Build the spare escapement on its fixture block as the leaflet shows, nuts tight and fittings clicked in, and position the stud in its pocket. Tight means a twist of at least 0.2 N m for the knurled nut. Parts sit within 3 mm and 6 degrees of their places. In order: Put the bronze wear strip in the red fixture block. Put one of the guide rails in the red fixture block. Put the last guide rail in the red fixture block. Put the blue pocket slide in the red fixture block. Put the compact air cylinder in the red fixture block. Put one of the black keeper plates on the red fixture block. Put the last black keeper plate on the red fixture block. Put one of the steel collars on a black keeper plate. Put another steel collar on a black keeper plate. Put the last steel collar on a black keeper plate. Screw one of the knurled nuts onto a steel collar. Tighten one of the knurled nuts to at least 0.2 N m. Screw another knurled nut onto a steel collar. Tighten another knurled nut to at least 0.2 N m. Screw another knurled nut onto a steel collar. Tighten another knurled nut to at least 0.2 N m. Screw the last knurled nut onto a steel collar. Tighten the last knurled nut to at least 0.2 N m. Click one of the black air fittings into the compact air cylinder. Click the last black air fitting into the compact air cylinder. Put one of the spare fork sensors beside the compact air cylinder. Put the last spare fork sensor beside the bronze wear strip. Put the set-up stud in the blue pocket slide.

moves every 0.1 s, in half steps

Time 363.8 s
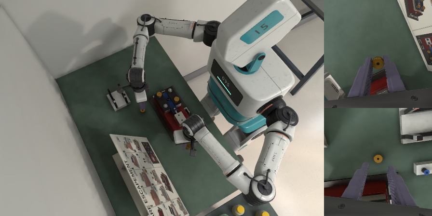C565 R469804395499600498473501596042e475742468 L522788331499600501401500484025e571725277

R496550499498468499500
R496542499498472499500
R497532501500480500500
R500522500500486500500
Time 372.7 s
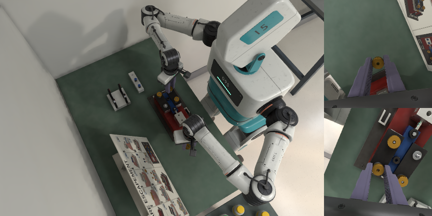C565 R500794411502600501436502423025e479741480 L522788331499600501401500484025e571725277

R503504499500534500500
R503502499500552500500e499492502
R503502499500568500500
R503504499500582500500
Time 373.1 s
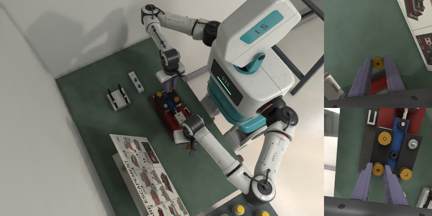C565 R500794412502600500412502452025e479739480 L522788331499600501401500484025e571725277

R503504499500594500500
R503504499500598500500
R501504498500598500500
R501504498500598500500e499492504
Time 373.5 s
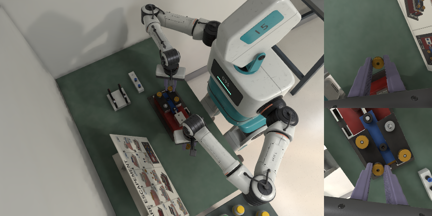C565 R502794413502600499403502522025e479739480 L522788331499600501401500484025e571725277

R501504498500600500500
R501504498500600500500
R500504500500598500500
R498504499500598500500
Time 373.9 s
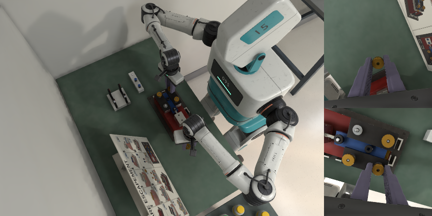C565 R504794412500600498444502583025e479738480 L522788331499600501401500484025e571725277

R498502499500600500500
R498504499500600500500e502490501
R498504499500600500500
R497504501500600500500
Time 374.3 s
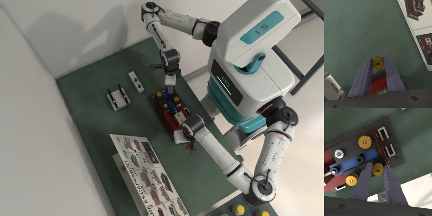C565 R505794411499600498515502599025e479736481 L522788331499600501401499484025e571725277

R497502501500596500500
R497502501502584501500
R497502501502568501500
R497502501500540500500
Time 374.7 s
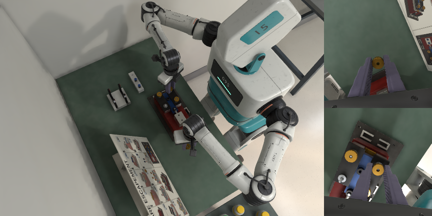C565 R505795409498600499570502571025e479736481 L522788331499600501401499484025e571725277

hold
hold
R499502504500500500515
R499502504500500500509
hold
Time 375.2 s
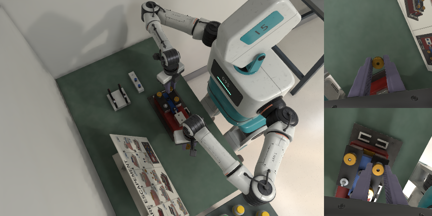C565 R505795409498600499574502567025e479736481 L522788331499600501401499484025e571725277

hold
hold
R500502500
R501500498502498501500
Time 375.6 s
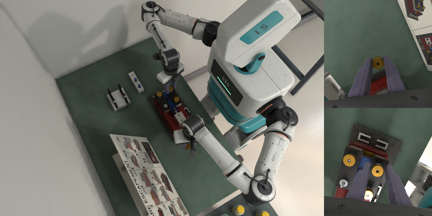C565 R505795409498600499574502567034e480736481 L522788331499600501401500484025e571725277

R500500500502484501500
R500498500500468500500
R500498500498448499500
R500500500500430500500e499498502
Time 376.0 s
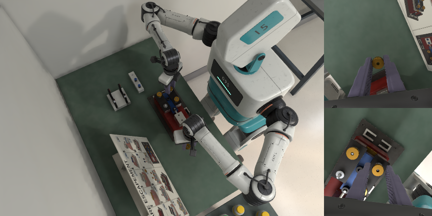C565 R505795410498600499550502586034e479736481 L522788331499600501401500484025e571725277

R500500500500414500500 Le501506498
R500500500500404500500
R498500499500400500500e500502500
R498498499500400500500
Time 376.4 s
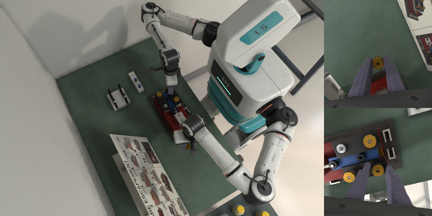C565 R504795412499600498479502598034e479737481 L522788331499600501401500484025e571726277

R500500500500400500500
R500500500500398500500
R500500500500398500500
R500500500500400500500
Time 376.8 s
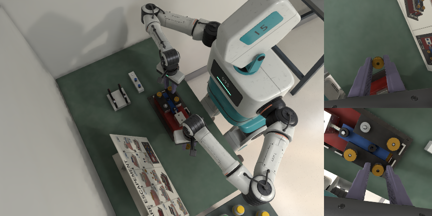C565 R503795413501600498417502555034e479738480 L522788331499600501401500484025e571726277

R500500500499400502500e500500500
R502500501499398502500
R502500501500398500500
R500502500500400500500
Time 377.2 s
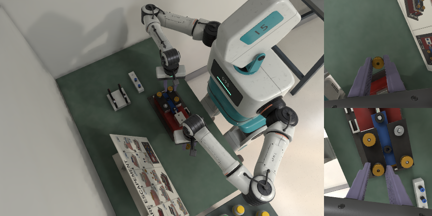C565 R501795412502600499402502481034e479739480 L522788331499600501401499484025e571726277

R500502500500400500500
R500500500500398500500
R500500500500398500500e499500496
R498500499499400502500
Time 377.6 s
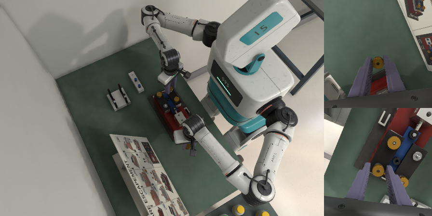C565 R500795410502600501443502418034e479741480 L522788331499600501401500484025e571726277

R499500502499400502500
R499500502500400500500
R500500500500400500500e501500498
R500500500500398500500
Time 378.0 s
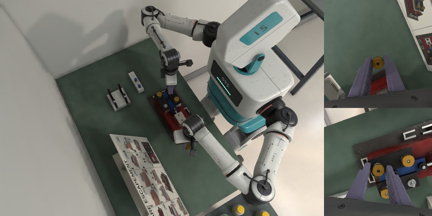C565 R500795408501600502516502401034e479742480 L522788331499600501401500484025e571726277

R500500500500398500500
R500500500500400500500
R499500497500400500500
R499500497500398500500
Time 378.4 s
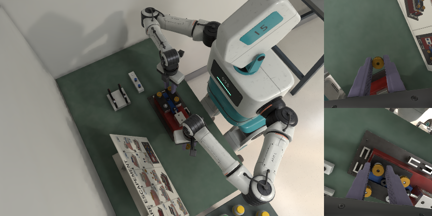C565 R502795407499600502581502441034e479743479 L522788331499600501401500484025e571726277

R500500500500398500500e500500500
R500500500500402500500
R500500500500414500500
R500500500500432500500
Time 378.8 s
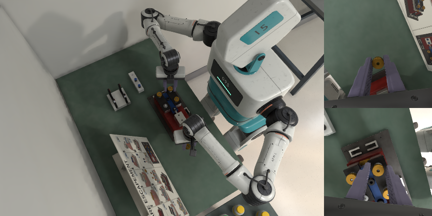C565 R504795408498600501600502506034e479744479 L522788331499600501401499484025e571726277

R500500500500462500500
R502500501500488500500
hold
R500500500500500500466
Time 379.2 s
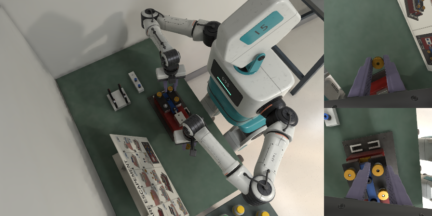C565 R504795408498600501598502518034e479744479 L522788331499600501401500484025e571726277

hold
hold
hold
hold
hold
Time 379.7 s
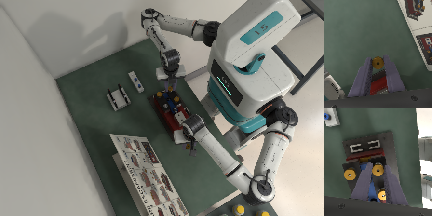C565 R504795408498600501598502518025e479744479 L522788331499600501401500484025e571726277

R500502500500516500500
R500502500500534500500
R500502500500554500500
R500502500500570500500
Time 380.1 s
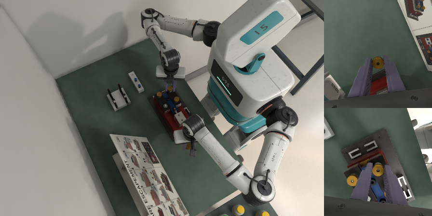C565 R503795407498600502599502486025e479744479 L522788331499600501401499484025e571726277

R500502500500586500500e501490504
R500502500500598500500
R500502500500602500500
R500502500500600500500
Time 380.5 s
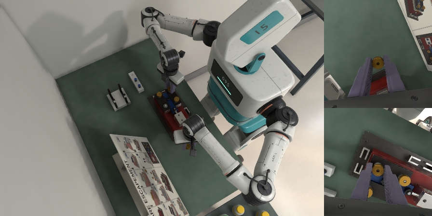C565 R502795407500600502564502423025e479743479 L522788331499600501401499484025e571726277

R502502501500600500500
R502500501500602500500
R502500501500602500500
R502502501500600500500e501490503
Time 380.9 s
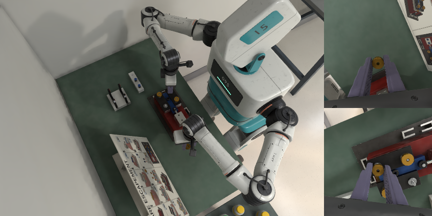C565 R500795409501600502492502400025e479742479 L522788331499600501401500484025e571726277

R500502500500600500500
R500502500500602500500
R500502500500602500500
R500502500500600500500
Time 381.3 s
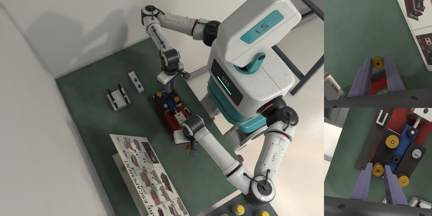C565 R500795411502600500425502434025e479741480 L522788331499600501401500484025e571725277

R500502500500600500500
R500502500500602500500e500488500
R500502500500602500500
R500502500500602500500
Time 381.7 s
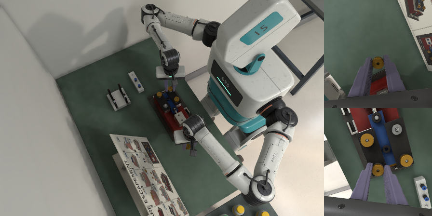C565 R501795412502600499400502506025e479739480 L522788331499600501401500484025e571726277

R500502500500600500500
R500502500500600500500
R500502500500602500500
R500500500500602500500
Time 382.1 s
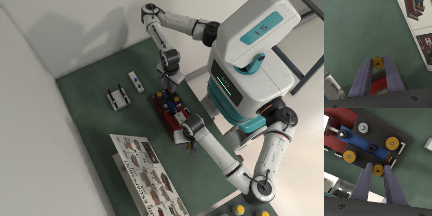C565 R504795412500600498433502574025e479739480 L522788331499600501401500484025e571726277

R500500500500602500500
R500500500500600500500e501490498
R500502500500600500500
R500502500500602500500
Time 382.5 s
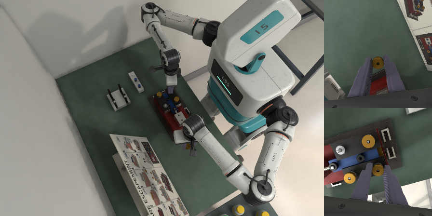C565 R505795411499600498503502600025e479737481 L522788331499600501401499484025e571725277

R500502500500602500500
R500502500500598500500
R500502500500586500500e501490504
R500502500500568500500
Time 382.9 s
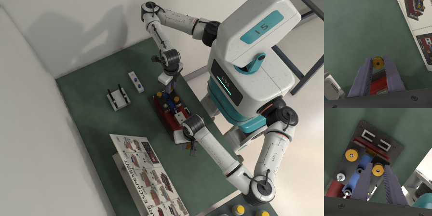C565 R505795409498600499566502575025e479736481 L522788331499600501401500484025e571726277

R500502500500540500500
hold
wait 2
R500502500500498500514
R500502500500498500509
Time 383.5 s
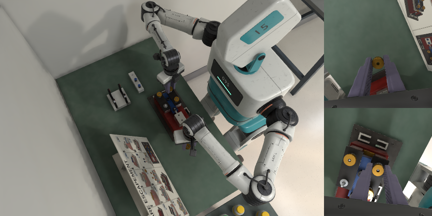C565 R505795409498600500574502567025e479735481 L522788331499600501401499484025e571726277

hold
hold
R500500500
R500500500500500500500
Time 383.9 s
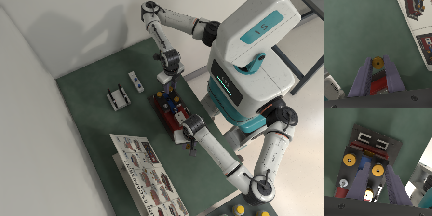C565 R505795409498600500574502567034e479736481 L522788331499600501401500484025e571726277

R500500500500492500500
R500500500500476500500
R500500500500458500500
R500500500500440500500
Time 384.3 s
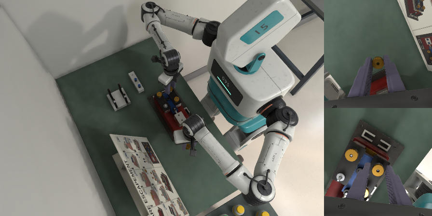C565 R505795410498600499556502583034e479736481 L522788331499600501401500484025e571726277

R499500502500422500500
R497498501500408500500
R498500499500402500500
R501500498500400500500
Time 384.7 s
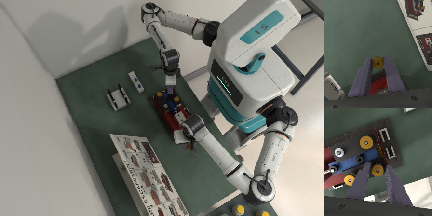C565 R505795411499600498490502599034e479738481 L522788331499600501401500484025e571726277

R501500498500398500500e499500497
R500502500500398500500
R500502500500400500500
R499502502500400500500
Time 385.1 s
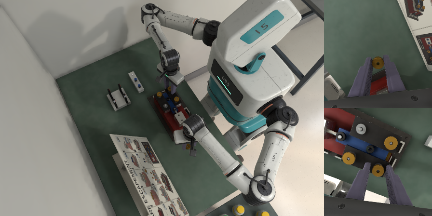C565 R503795412501600498423502564034e479739481 L522788331499600501401500484025e571725277

R500500500500398500500
R500500500502398501500
R499500502502400501500e498498499
R499500502500400500500
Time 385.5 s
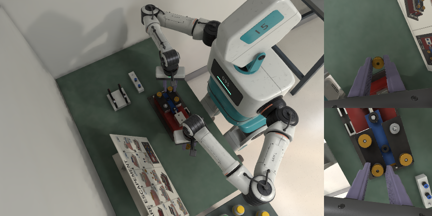C565 R501795412502600500400502492034e479739480 L522788331499600501401500484025e571725277

R502498501498398499500
R502498501500398500500
R500500500499400502500
R501500498500400500500
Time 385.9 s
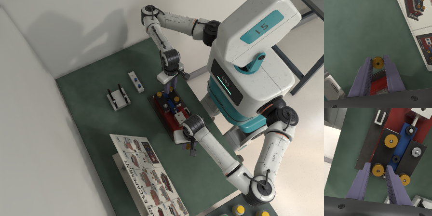C565 R500795411502600501435502424034e479741480 L522788331499600501401500484025e571725277

R500500500500398500500
R498500499500398500500
R498500499500400500500e499498502
R500500500500400500500
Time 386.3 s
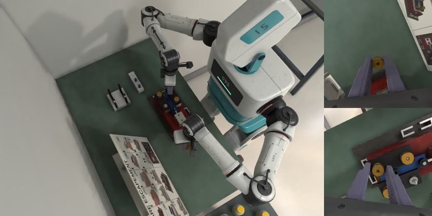C565 R500795409501600502507502400034e479742480 L522788331499600501401500484025e571726277

R500500500500398500500
R501500498500398500500
R500500500500400500500
R500500500500400500500
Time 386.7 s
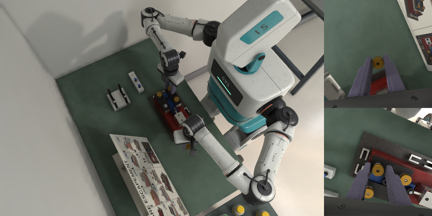C565 R502795407499600503575502434034e479743479 L522788331499600501401500484025e571726277

R500500500500400500500
R500500500500398500500e499500502
R500500500500406500500
R500500500500422500500
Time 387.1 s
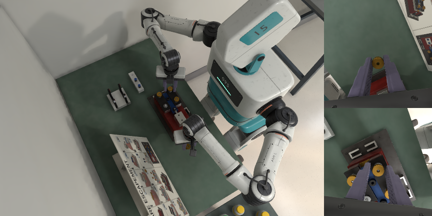C565 R504795407498600501600502500034e479744479 L522788331499600501401500484025e571726277

R500500500500446500500
R500500500500476500500
hold
hold
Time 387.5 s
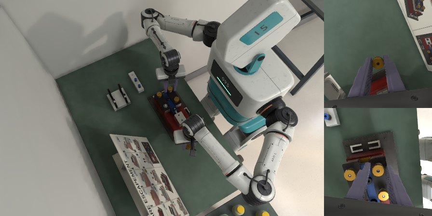C565 R504795408497600501598502518034e479744479 L522788331499600501401500484025e571726277

R500500500500502500466
hold
hold
hold
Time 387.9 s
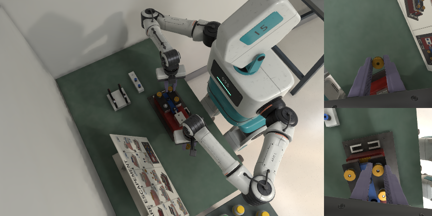C565 R504795408498600501599502517025e479744479 L522788331499600501401500484025e571726277

hold
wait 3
R500500500500514500500
R500502500500534500500
R500502500500554500500
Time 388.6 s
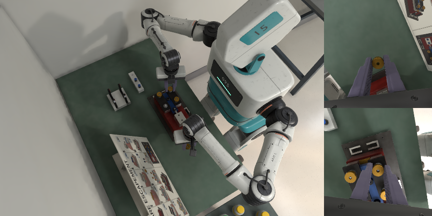C565 R504795408498600501600502505025e479744479 L522788331499600501401500484025e571726277

R500502500500570500500
R500502500498584499500e503492503
R500502500498596499500
R500502500500600500500
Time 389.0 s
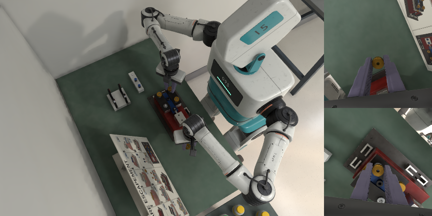C565 R502795407499600502584502445025e479743479 L522788331499600501401499484025e571726277

R500502500500600500500
R500502500500602500500
R500502500500602500500e500492506
R500500500500600500500
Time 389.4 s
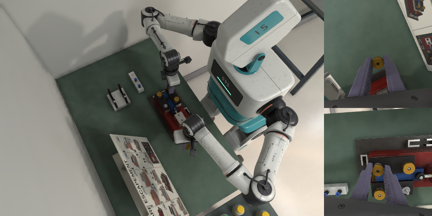C565 R501795408500600502521502402025e479742479 L522788331499600501401499484025e571726277

R500500500500600500500
R500500500500602500500
R500500500500602500500
R500500500500602500500
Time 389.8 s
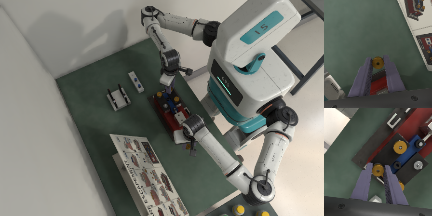C565 R500795410502600501447502415025e479741480 L522788331499600501401500484025e571726277

R500502500500600500500e501490504
R500502500500600500500
R500502500500602500500
R500502500499602502500
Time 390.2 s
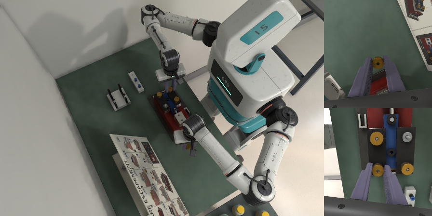C565 R501795412502600500403502477025e479740480 L522788331499600501401500484025e571726277

R500502500499600502500
R500500500500600500500
R500500500500602500500
R500500500500602500500e501490503
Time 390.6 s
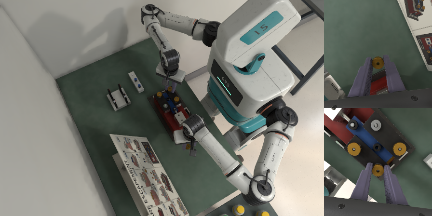C565 R503795413501600498414502551025e479739480 L522788331499600501401500484025e571726277

R500500500500602500500
R500502500500602500500
R500500500500600500500
R500500500500600500500
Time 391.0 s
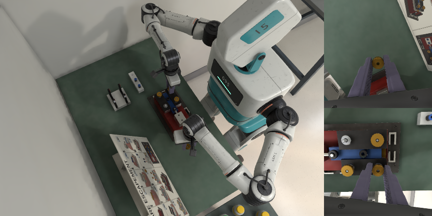C565 R505795412500600498475502597025e479738481 L522788331499600501401500484025e571725277

R500500500500602500500
R500500500500602500500e502488501
R500500500500598500500
R500500500500586500500
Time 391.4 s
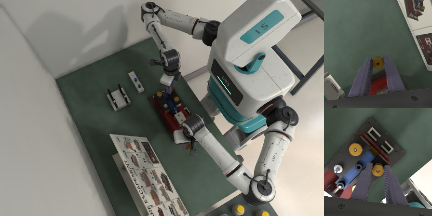C565 R505795410498600499549502587025e479736481 L522788331499600501401499484025e571725277

R499500502500568500500
R499500502500538500500
hold
R499500502500502500500
